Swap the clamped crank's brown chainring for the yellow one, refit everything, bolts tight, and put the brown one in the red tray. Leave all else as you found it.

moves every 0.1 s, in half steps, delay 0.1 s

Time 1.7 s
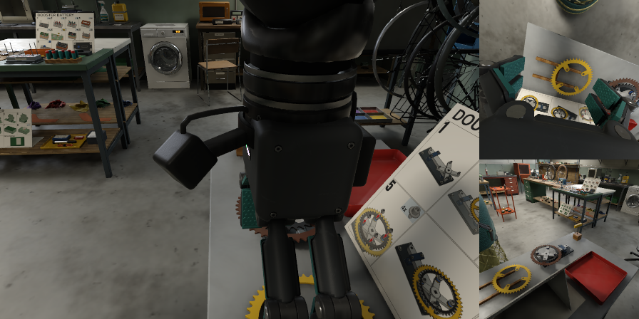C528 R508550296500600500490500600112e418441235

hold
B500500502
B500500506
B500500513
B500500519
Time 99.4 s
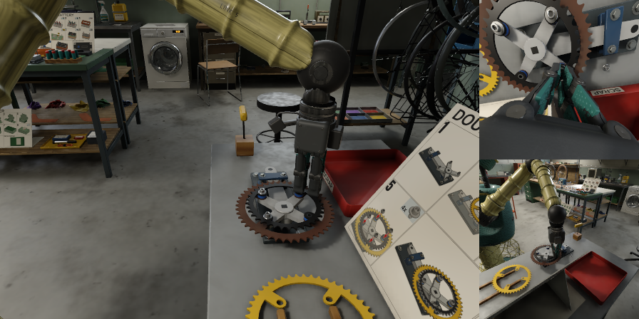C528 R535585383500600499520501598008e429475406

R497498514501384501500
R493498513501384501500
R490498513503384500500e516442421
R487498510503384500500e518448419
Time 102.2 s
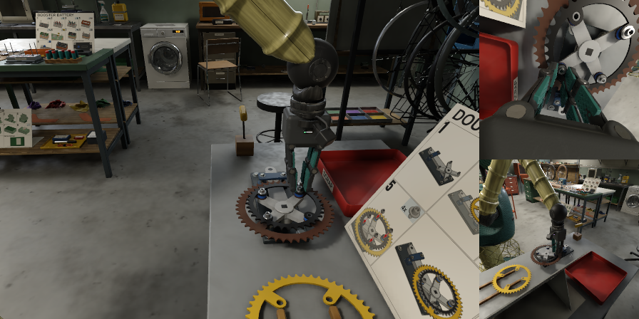C528 R532585387500600500402500521017e435456378

R513500493500614500500e475548588
R511498491500616500500e480552584
R508500489500616500500e482554578
R506500486499616501500e485556572
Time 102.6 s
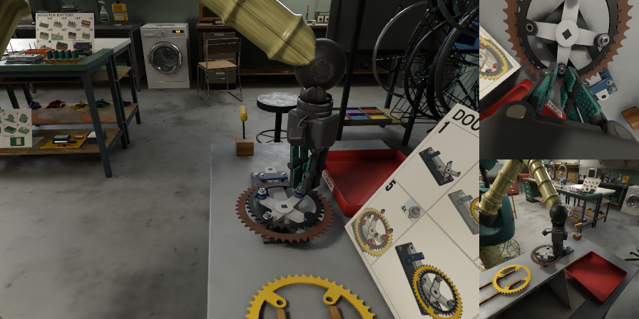C528 R535585385500600501454499589017e431467396

R503500486499616501500e486556568
R500500486499616499500e485556564
R496500487499616499500e486556560
R493500487500614500500e488556555
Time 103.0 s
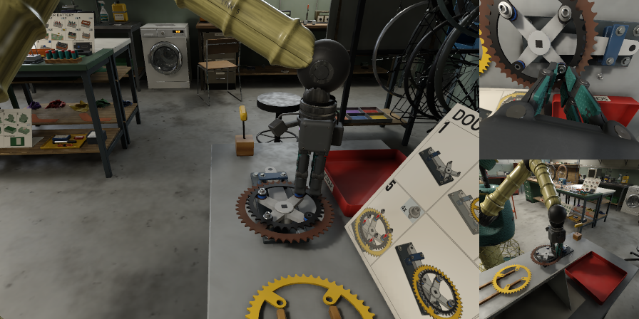C528 R535584382500600500539500592017e428479410

R491500489500614500500e488556550
R487502490500614500500e486554545
R487500493500612500500e488554541
R487498496500610500500e488552538
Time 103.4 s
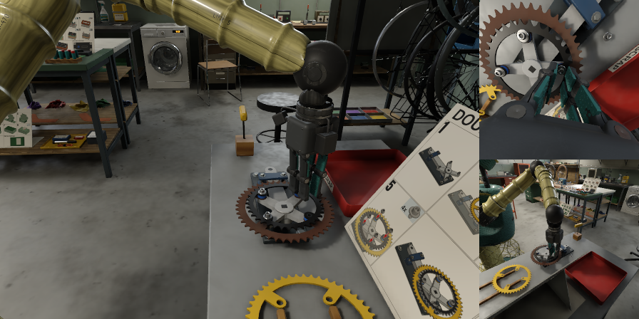C528 R532584380500600500595500530017e425491421

R486500497500610500500e489552537
R484500502500608500500e486550534
R486500506500606500500e488548530
R489500509500604500500e489546528
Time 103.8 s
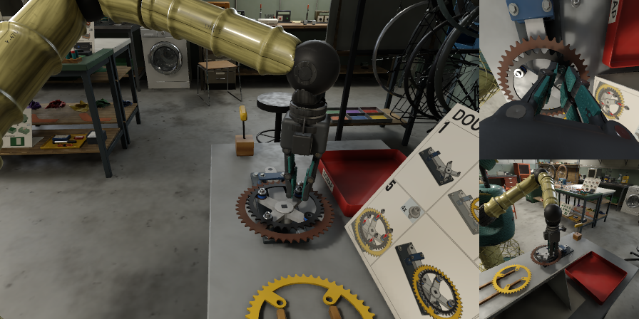C528 R529584380500600500587500450017e421502428

R490500507500604500500e492546526
R493500507501592501500e495538520
R494500509501574501500e496530516
R496500504500544500500
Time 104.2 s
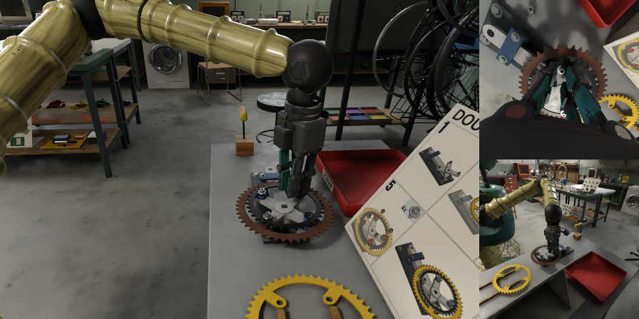C528 R528584382500600500536500407017e420510433

R499500501500516500500
R499500499
hold
R500500500500496500490
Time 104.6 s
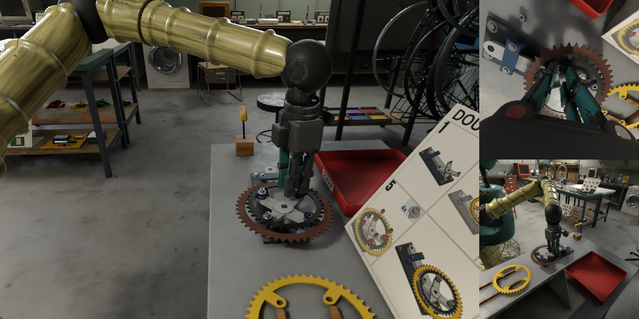C528 R528585382500600500529500404017e420511433

R501498499500472500500
R504500493500440500500e504476487
R506500491500414500500e507468482
R508498491500400500500e511460477
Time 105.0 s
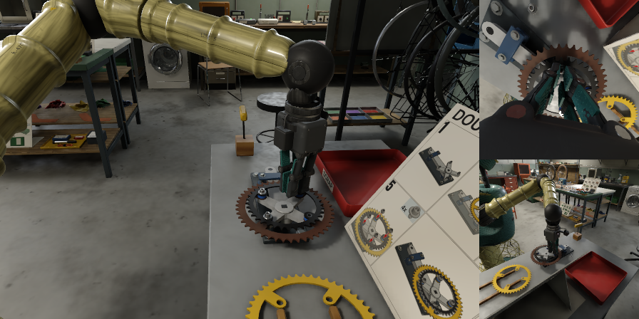C528 R529585381500600500564500423009e421506431

R510500493500394500497e511454474
R511500494500394500500e512452470
R513500498500394500500e512452467
R513500501500390500500e511450466
